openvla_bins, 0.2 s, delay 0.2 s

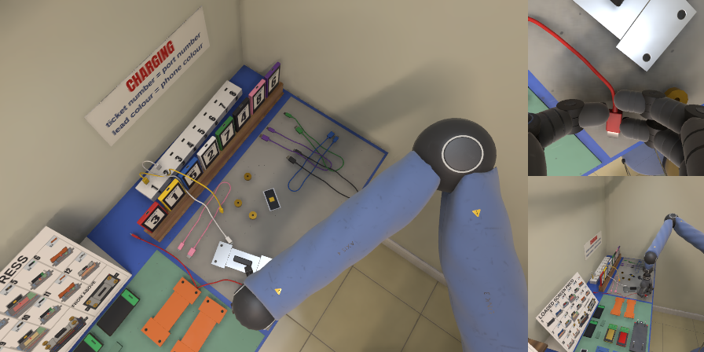R -9 354 980, 3 34 94, 96 -26 6, 7, tips 0 -18 158, 15 7 160, -15 15 160. Base. Camera 1880, 1 -35 -94

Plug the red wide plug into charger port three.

128 125 119 128 128 128 0 128 128 128 128 128 128 128 128 128 128 128 128
